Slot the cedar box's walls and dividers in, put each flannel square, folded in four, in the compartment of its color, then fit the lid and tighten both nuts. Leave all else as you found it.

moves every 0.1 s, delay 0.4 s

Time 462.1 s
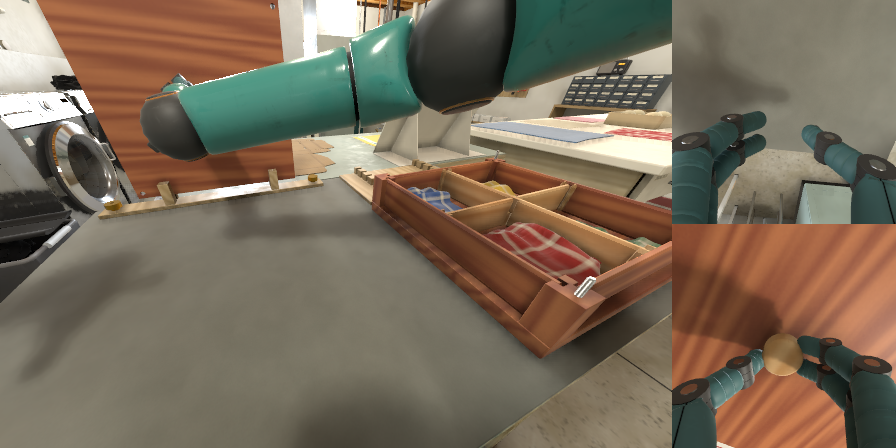C532 R435510376464499593447418479025t500476645i512519646m488517646e528495310 L421535279500600500541500409031t500525646i512477646m488476647e384453218 E470532

R500494498
R501494499
R501493499
R501493500
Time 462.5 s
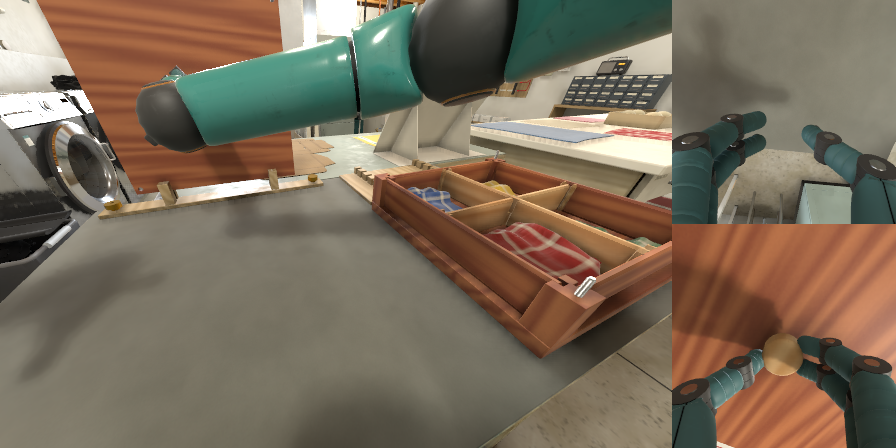C532 R435508376464499593447418479025t500476645i512519646m488517646e528493311 L421535279500600499541499409031t500525646i512477646m488476647e384453218 E470532

R501493500
R501493499
R500493499
R499493499
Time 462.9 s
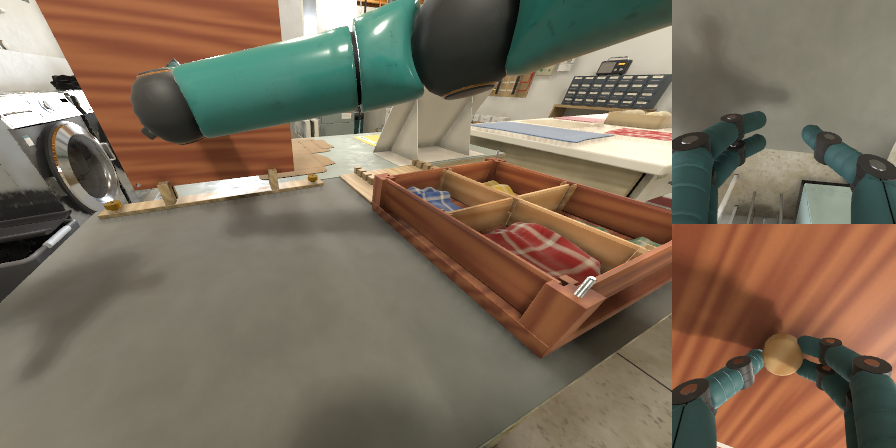C532 R435505375464499593447418479025t500476645i512519646m488517646e528492311 L421535279500600500541499409031t500525646i512477646m488476647e384453218 E470532

R499493499
R500493499
R500494499
R500494499i500482493m500485494
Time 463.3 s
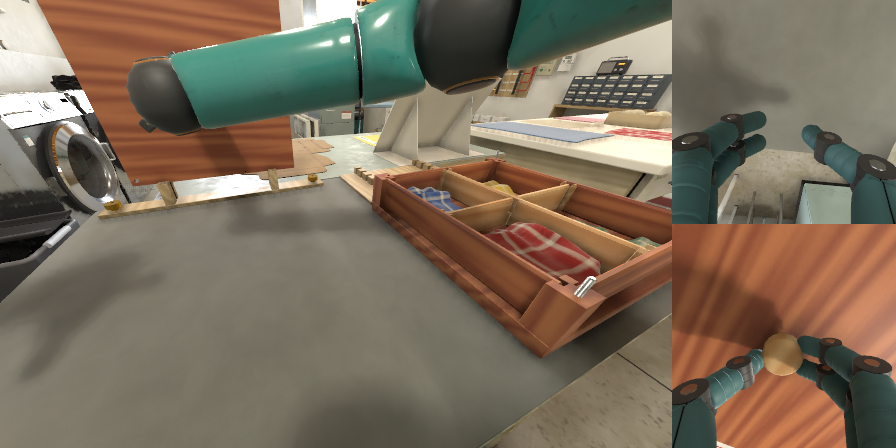C532 R435503376464499593447418479025t500476645i512519646m488517646e529490312 L421535279500600500541499409031t500525646i512477646m488476647e384453218 E470532

R500494500
R501493500
R501493499
R500493499
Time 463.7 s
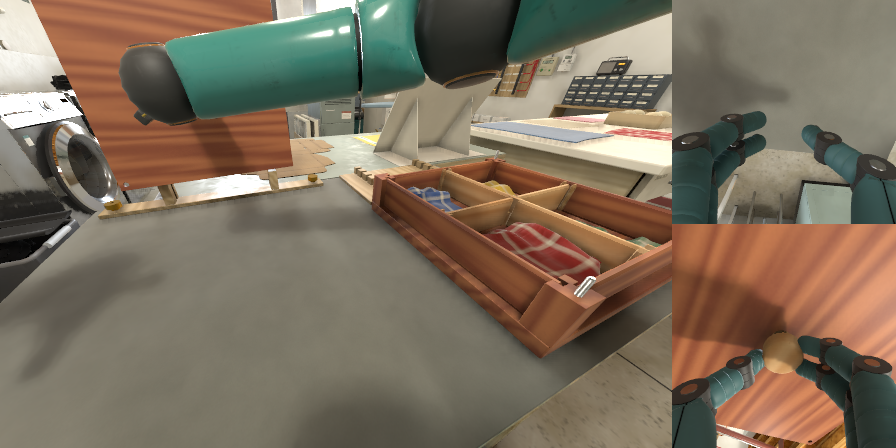C532 R435500375464500593447418479025t500476645i512519646m488517646e529489312 L421535279500600500541499409031t500525646i512477646m488476647e384453218 E470532

R500493500
hold
hold
hold
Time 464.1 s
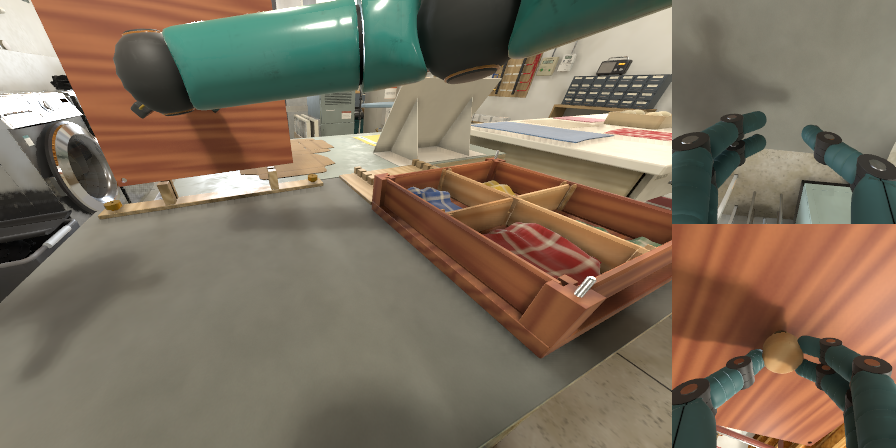C532 R435498375464500593447418479025t500476645i512519646m488517646e529488313 L421535279500600500541499409031t500525646i512477646m488476647e384453218 E470532

R500499499
hold
hold
R503498499499500500500
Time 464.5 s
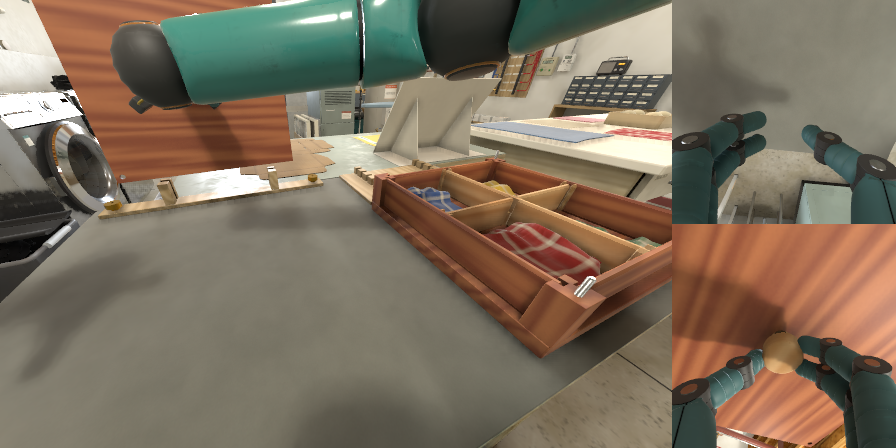C532 R435497375464500593447418479025t500476645i512519646m488517646e529488313 L421535279500600500541499409031t500525646i512477646m488476647e384453218 E470532

R507496498496500498500
R511495497492500497500e512489508
R513494495490500496500
R514493495489500496500
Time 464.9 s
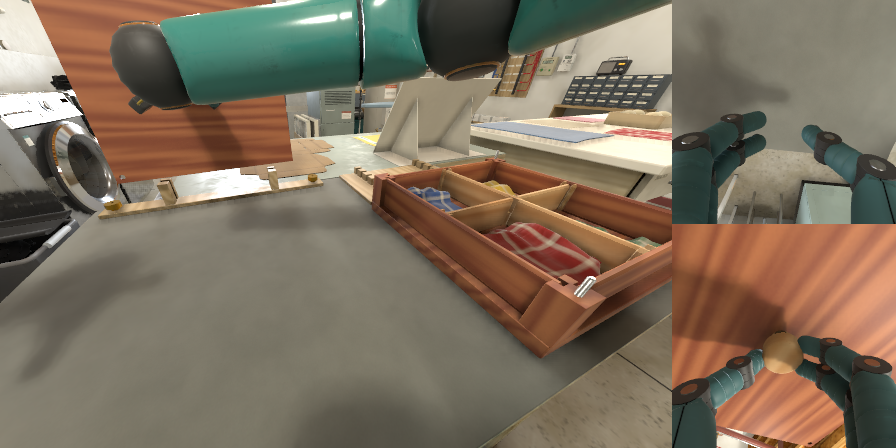C532 R435497375464500593446418480025t500476645i512519646m488517646e530488313 L421535279500600499541499409031t500525646i512477646m488476647e384453218 E470532

R513494496489500496500
R513495496489500496500
R514495495489500496500
R514494495489500496500
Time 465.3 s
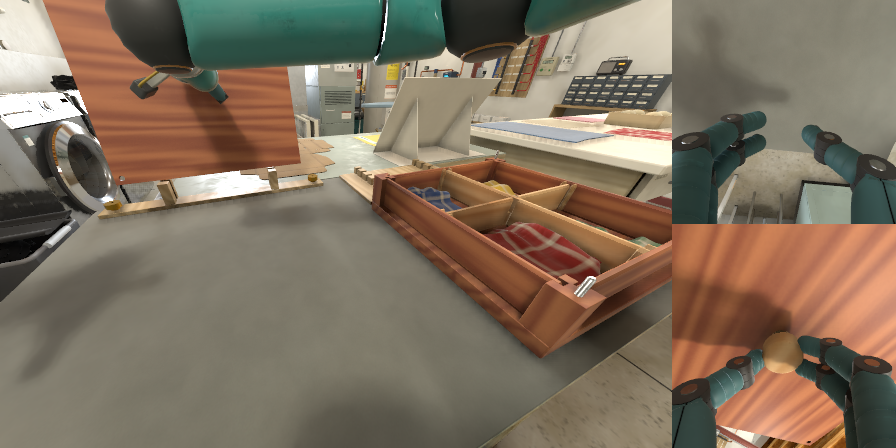C532 R441495373464516592442419492025t500476645i512519646m488517646e536483316 L421535279500600500541499409031t500525646i512477646m488476647e384453218 E470532

R515494495489500495500
R516496495489500495500
R518497495489500496500
R520497495489500496500e513488504
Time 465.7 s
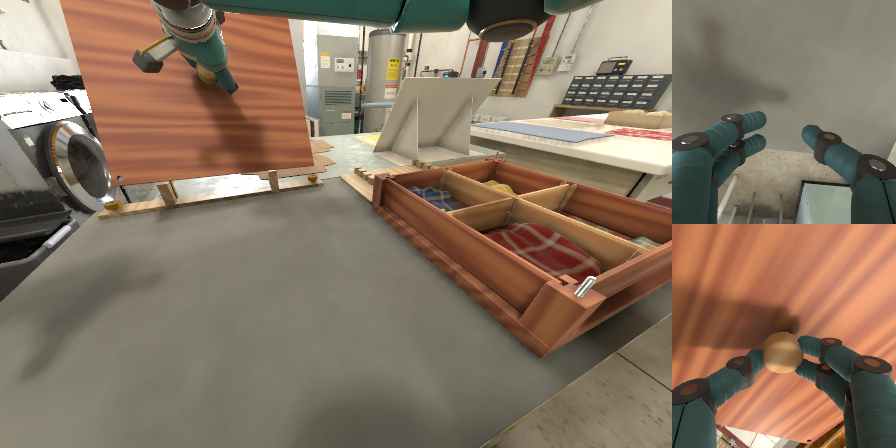C532 R447494371466535587437423506025t500476645i512519646m488517646e541479319 L421535279500600500541499409031t500525646i512477646m488476647e384453218 E470532

R521497494490500496500
R522498494490500496500
R523500494489500495500
R523499494489500495500
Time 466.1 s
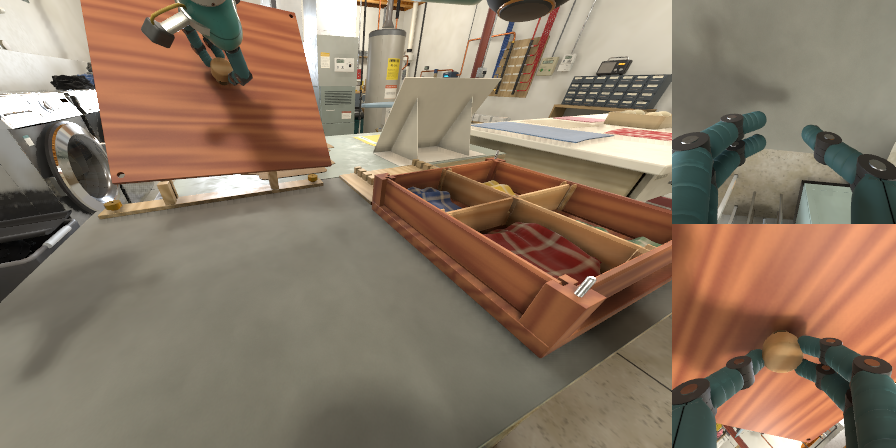C532 R455494369469552579431430519025t500476645i512519646m488517646e546474320 L421535279500600500541499409031t500525646i512477646m488476647e384453218 E470532

R524498494489500496500
R525499495489501496500
R525499495488501495500
R525499494488500495500
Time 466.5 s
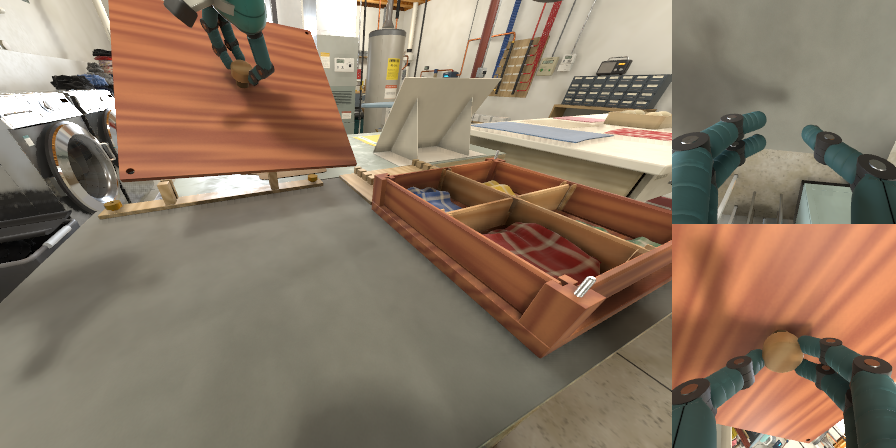C532 R464494366473567569427439530025t500476645i512519646m488517646e553471321 L421535279500600499541499409031t500525646i512477646m488476647e384453218 E470532

R525499493489500496500
R525500493489500496500
R525501494489500496500
R527502494491500496500
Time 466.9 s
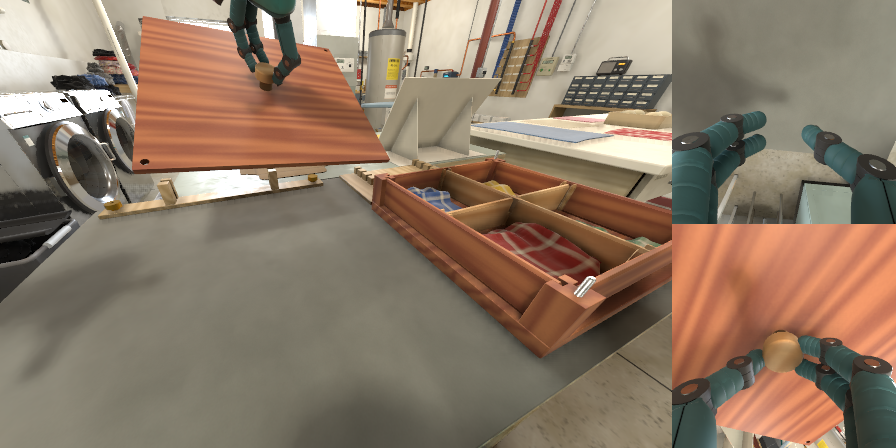C532 R476495363478580556423450540025t500476645i512519646m488517646e559469322 L421535279500600500541499409031t500525646i512477646m488476647e383453218 E470532

R528502492492500496500
R529501492493500497500
R529501492493500497500
R529502492493500497500e521496497
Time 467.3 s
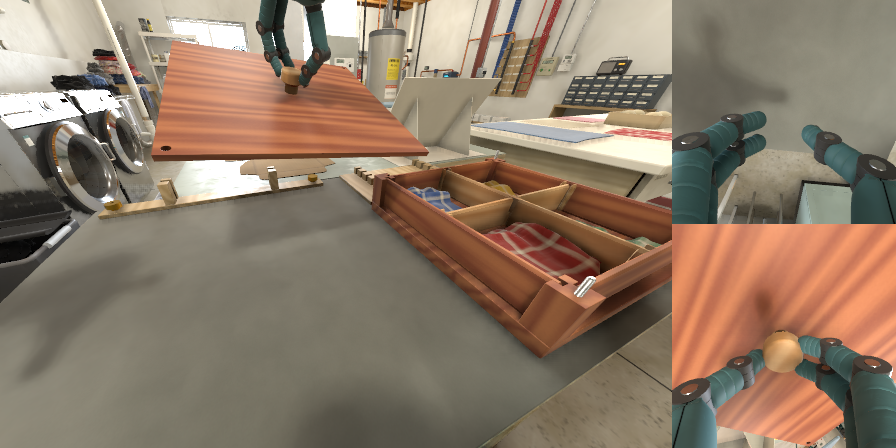C532 R487496360483589543420462547024t500477645i512520646m488517646e566468322 L421535279500600500541499409031t500525646i512477646m488476647e384453218 E470532

R528504493493501497500i500481492m500486495e521496496
R528504492493501497500e521497495
R528503492493500497500
R528504492493500497500
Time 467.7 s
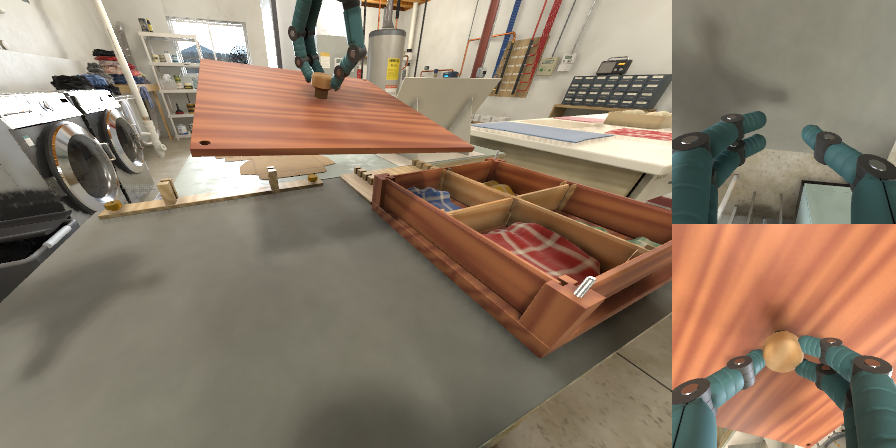C532 R500498356487594532419471551024t500477645i512520646m488517646e576467320 L421535279500600500541499409031t500525646i512477646m488476647e383453218 E470532

R528504492493500497500
R529503492493500498500
R529504492493500498500
R529504492495500497500
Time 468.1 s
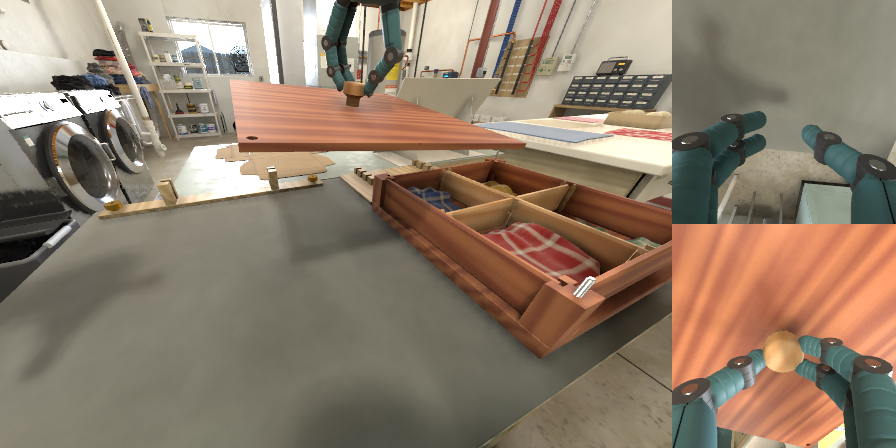C532 R512500352491597522418480554024t500477645i512520646m488517646e585467318 L421535279500600500541499409031t500525646i512477646m488476647e384453218 E470532

R529504492497500498500
R529504491498500498500
R529504491
R529504492499500498500
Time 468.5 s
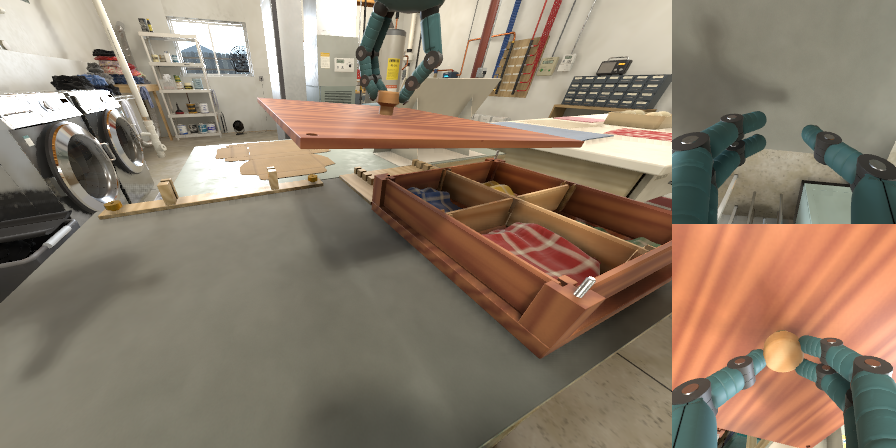C532 R525503348495599513417488555024t500477645i512520646m488517646e594466314 L421535279500600500541499409031t500525646i512477646m488476647e384453218 E470532

R529505492498500498500
R529504492
R529504492498500499500
R527503493498500498500
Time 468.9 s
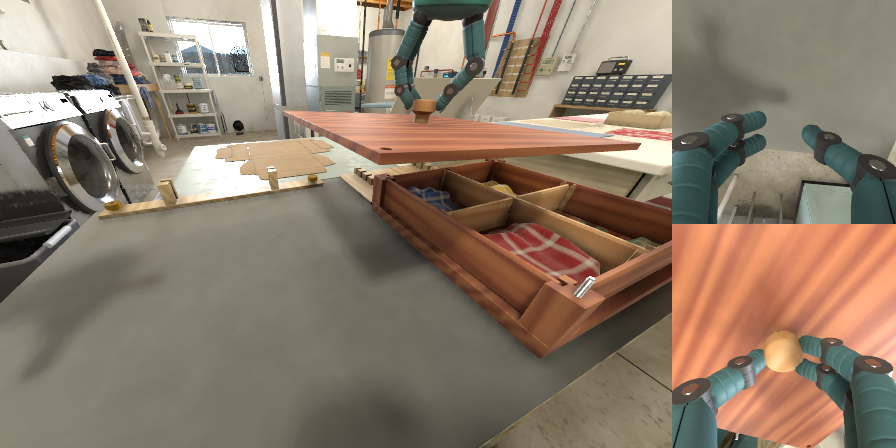C532 R538506344497599511417492555024t500477645i512520646m488517646e606463307 L421535279500600500541499409031t500525646i512477646m488476647e384453218 E470532

R523503494
R517502495
R512501496499500499500
R506499498
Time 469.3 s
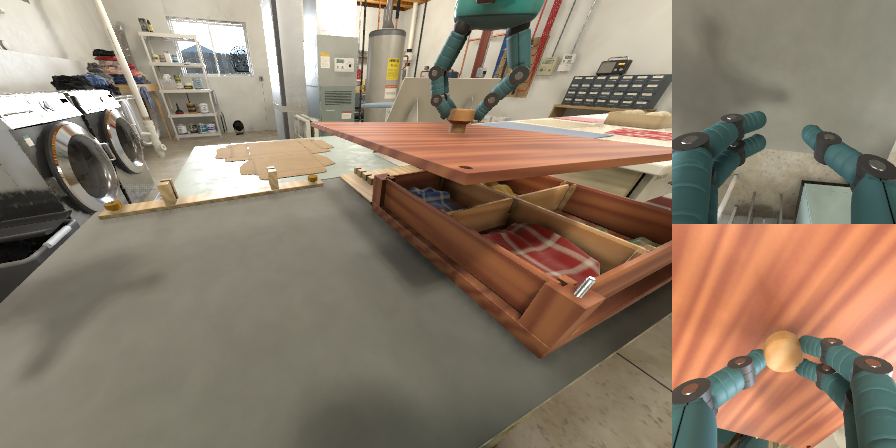C532 R550508341499600508417495555024t500477645i512520646m488517646e615458299 L421535279500600500541499409031t500525646i512477646m488476647e384453218 E470532

Rt500523490i500479491
R500498500
hold
hold
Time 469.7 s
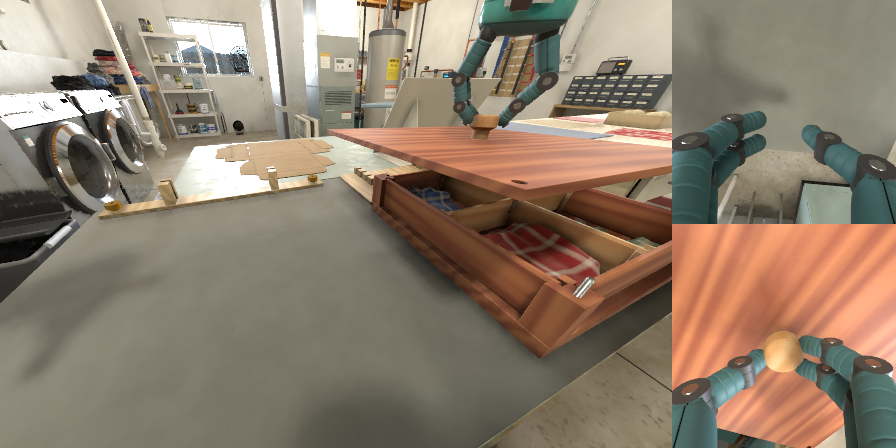C532 R556510339500600507417496556024t500477645i512520646m488517646e618454295 L421535279500600500541499409031t500525646i512477646m488476647e383453218 E470532

R502501499
R504503497501500500500
R507506496
R508508495502500500500
R509508495502500500500
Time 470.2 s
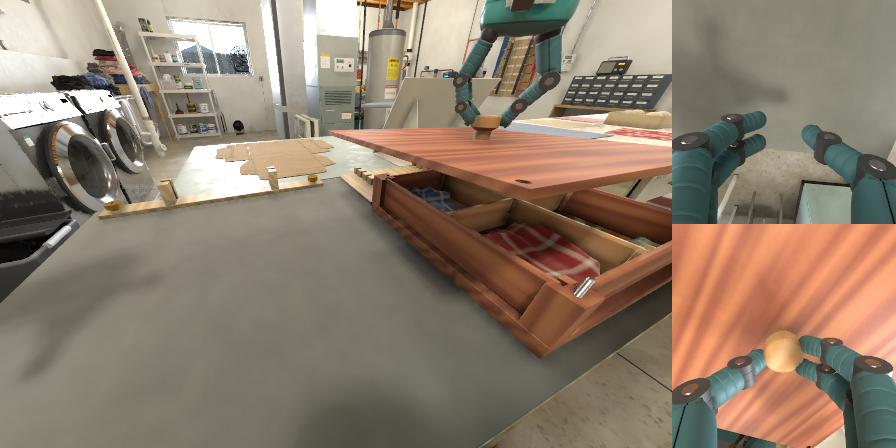C532 R556510339500600507417496556024t500477645i512520646m488517646e619454294 L421535279500600500541499409031t500525646i512477646m488476647e384453218 E470532

R509508494502500500500
R508508494502499500500
R508508494502499500500
R509507495502500500500
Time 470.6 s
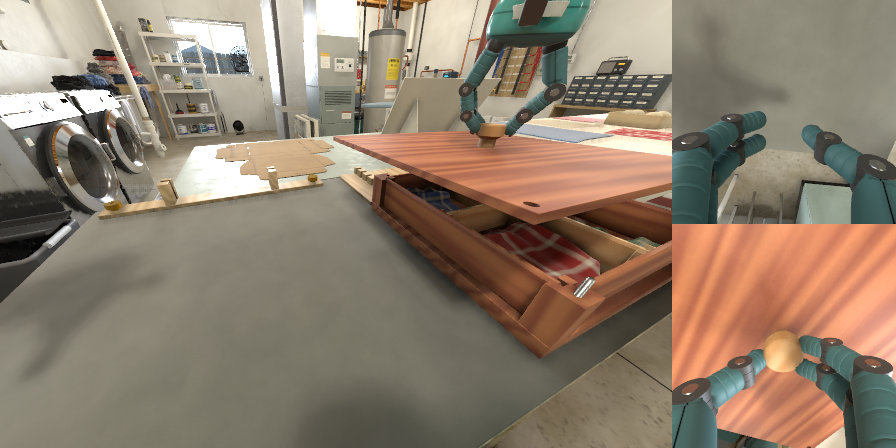C532 R559514337501600509417495556024t500477645i512520646m488517646e621450290 L421535279500600500541499409031t500525646i512477646m488476647e384453218 E470532

R509507495
R507505496501500500500
R504503497
hold
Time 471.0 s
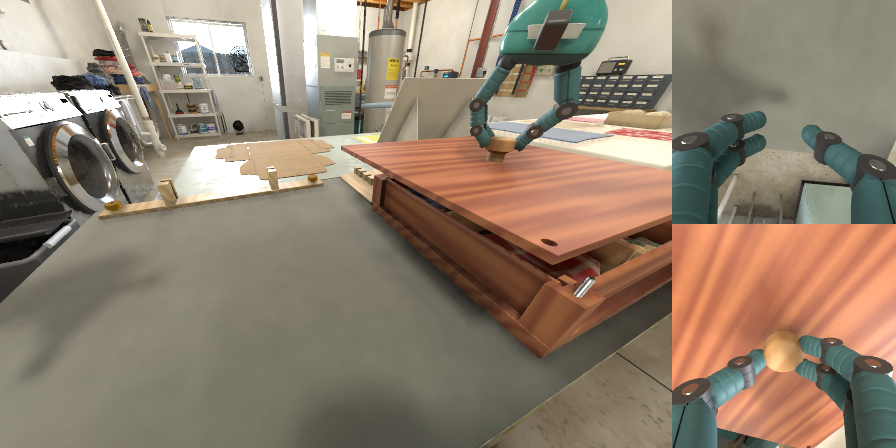C532 R563518335501599512416494555024t500477645i512520646m488517646e623445286 L421535279500600500541499409031t500525646i512477646m488476647e384453218 E470532

hold
hold
hold
R503499500
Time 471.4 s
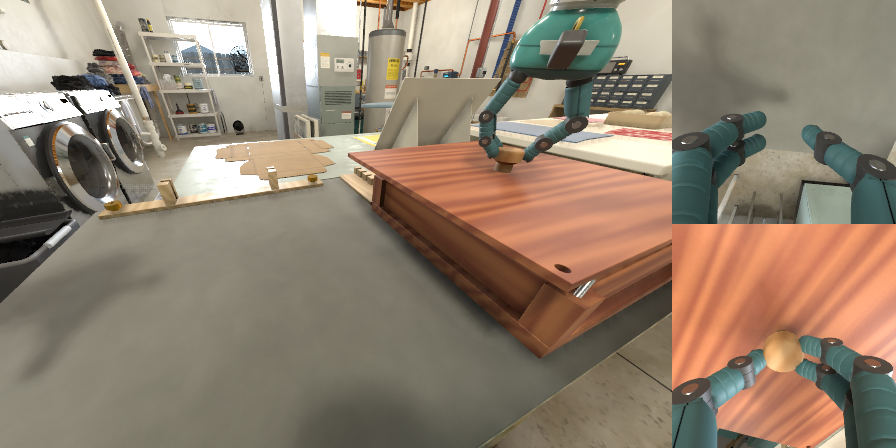C532 R565521334501599514416493555024t500477645i512520646m488517646e623443284 L421535279500600500541499409031t500525646i512477646m488476647e384453218 E470532

R506499501501500499500
R509500503
R511500504
R512500504
R511499504501499500500
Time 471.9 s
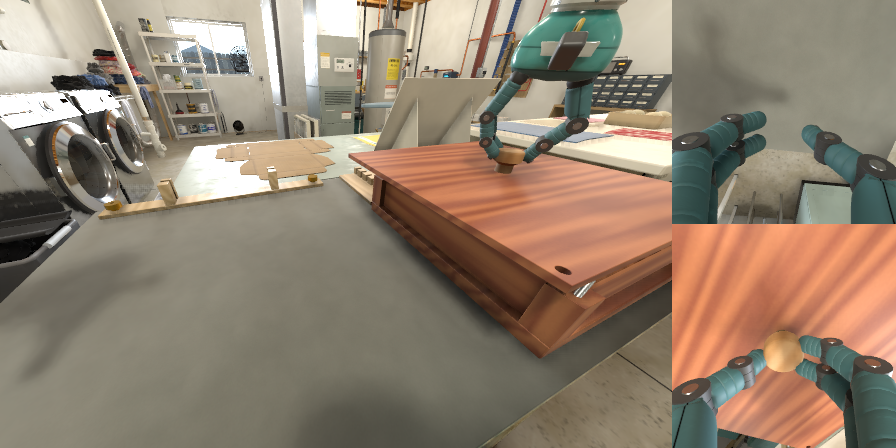C532 R566521334501599514417493555024t500477645i512520646m488517646e623442283 L421535279500600500541499409031t500525646i512477646m488476647e384453218 E470532

R511500504
R512500504
R512500503
R512500503501500499500
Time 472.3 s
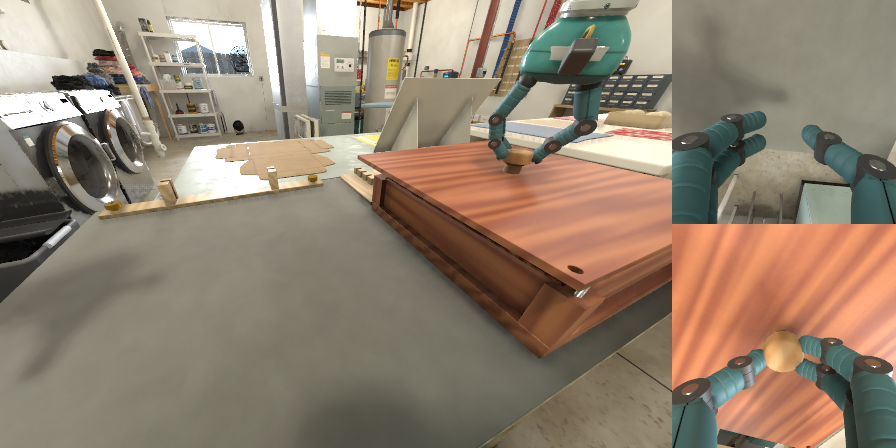C532 R571522335502599515416493554024t500477645i512520646m488517646e624439281 L421535279500600500541499409031t500525646i512477646m488476647e384453218 E470532

R510500503
R509499503
R507499503
R504499502
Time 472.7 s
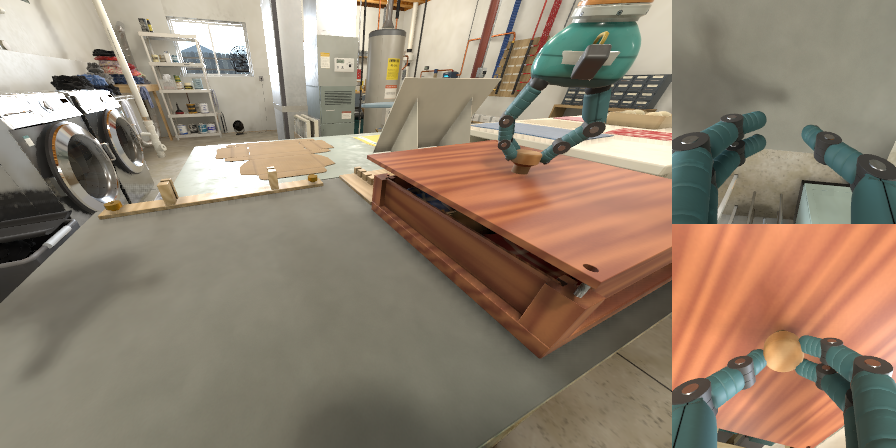C532 R576522337502599515416493554024t500477645i512520646m488517646e623436278 L421535279500600500541499409031t500525646i512477646m488476647e384453218 E470532

R502499500
hold
hold
hold
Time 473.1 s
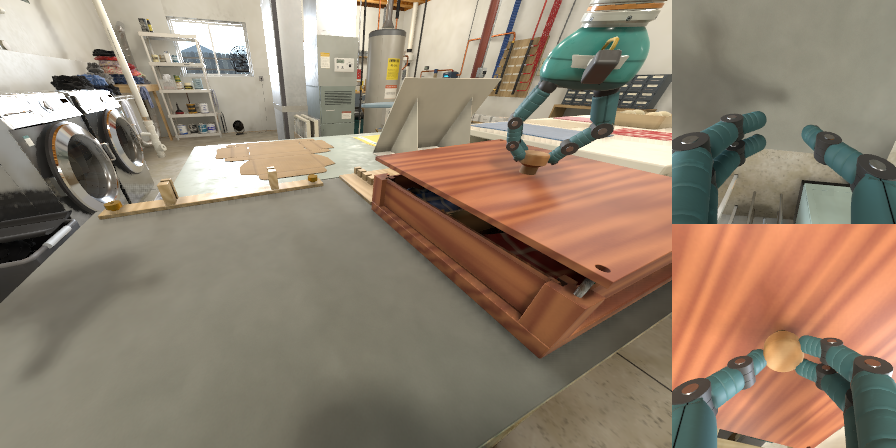C532 R580523339502599516416493554024t500477645i512520646m488517646e623435278 L421535279500600500541499409031t500525646i512477646m488476647e384453218 E470532

hold
R499498500
R499499501
R499500501
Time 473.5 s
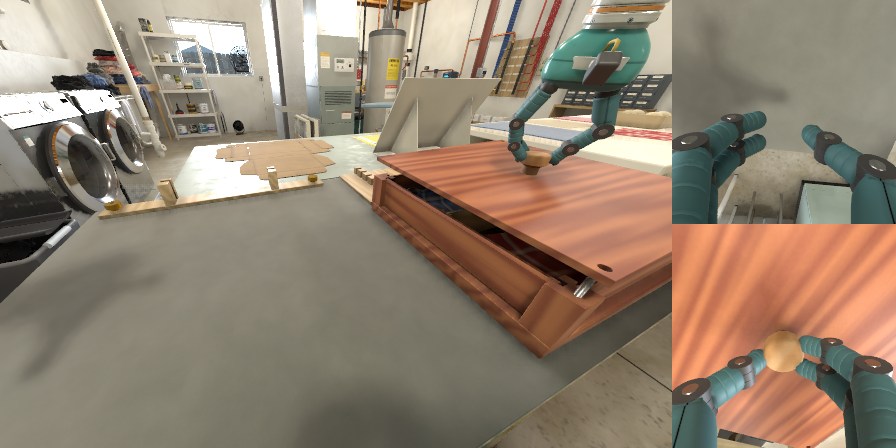C532 R580523339502599516416493554024t500477645i512520646m488517646e623434277 L421535279500600500541499409031t500525646i512477646m488476647e384453218 E470532

R499501500
R499501500
R499501500
R499500500
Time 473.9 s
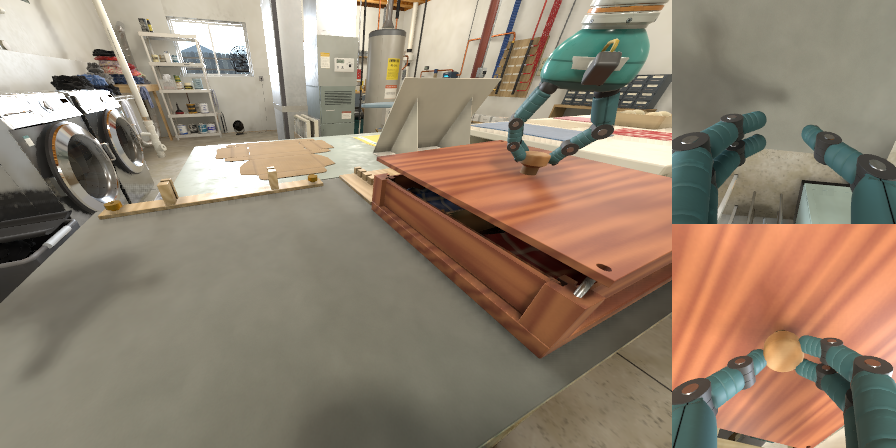C532 R580523339502599516416493554024t500477645i512520646m488517646e623435278 L421535279500600500541499409031t500525646i512477646m488476647e384453218 E470532

R499500500
R500501500
R500502499
R500501499
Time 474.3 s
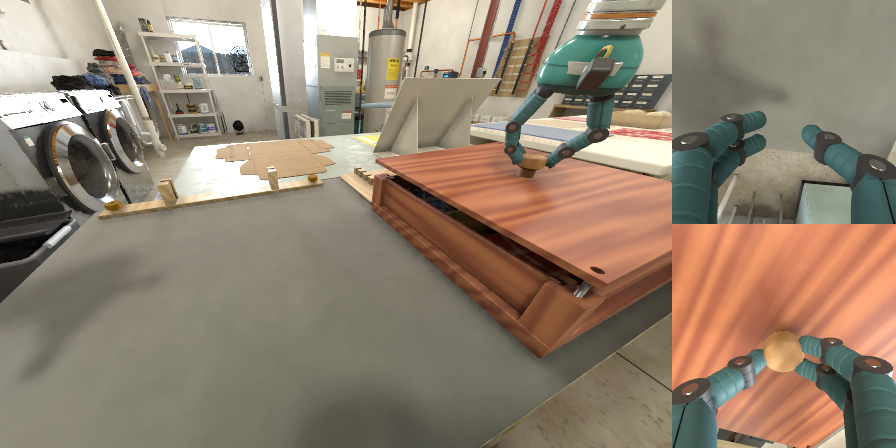C532 R580525339502599516416493554024t500477645i512520646m488517646e624436279 L421535279500600500541499409031t500525646i512477646m488476647e384453218 E470532

R500500499
hold
R500499500
hold
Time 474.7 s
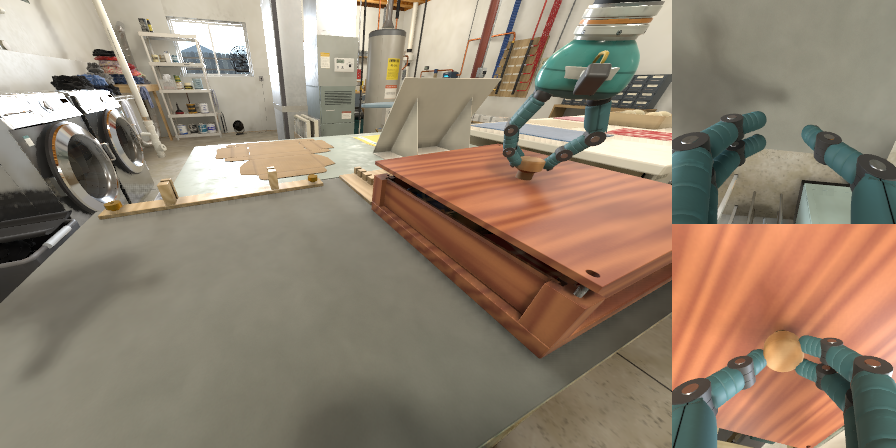C532 R580526339502599516416493554024t500477645i512520646m488517646e624437279 L421535279500600500541499409031t500525646i512477646m488476647e384453218 E470532

R499499500
hold
hold
hold
hold
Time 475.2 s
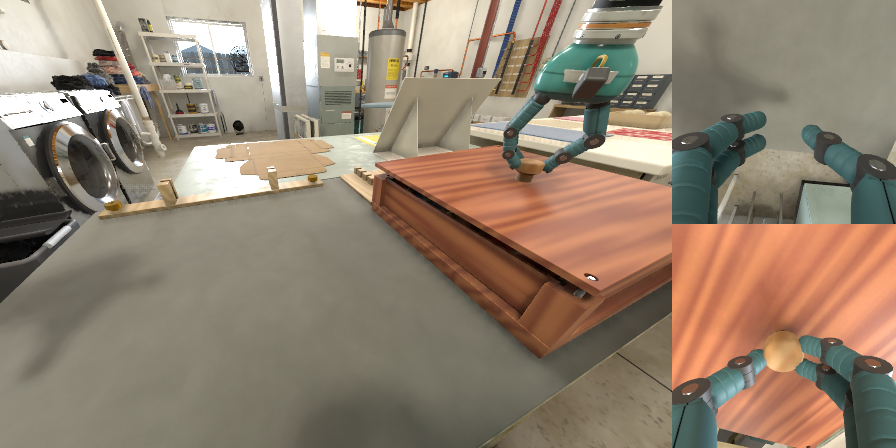C532 R580526339502599516416493554024t500477645i512520646m488517646e624437279 L421535279500600500541499409031t500525646i512477646m488476647e384453218 E470532

R500499500
Rt500522491i500478490m500486495
R500500499
R500500499
R500500500499500500500
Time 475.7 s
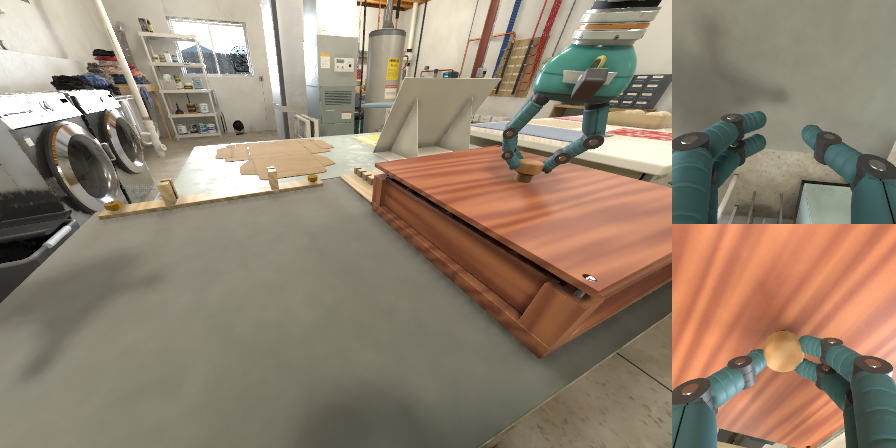C532 R580527339502599516416493554024t500477645i512520646m488517646e624437279 L421535279500600500541499409031t500525646i512477646m488476647e384453218 E470532

R500500500
hold
R501500499
R500500500500500501500
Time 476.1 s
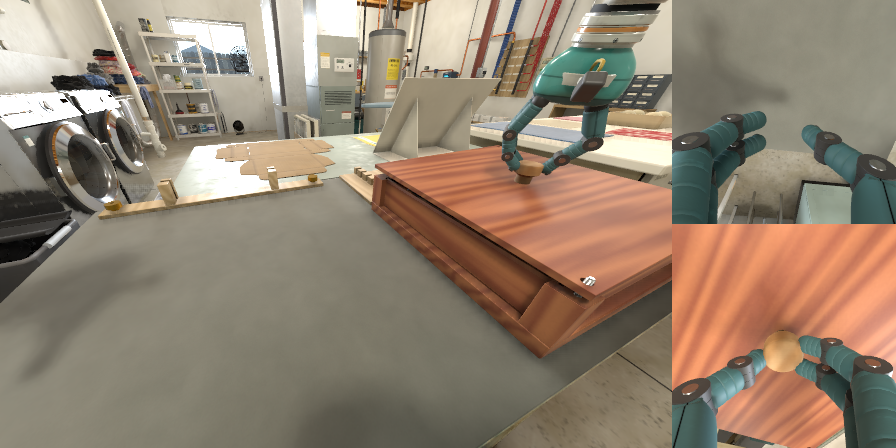C532 R580527339503599516416494554024t500477645i512520646m488517646e624438280 L421535279500600500541499409031t500525646i512477646m488476647e384453218 E470532

R500500500
hold
hold
hold
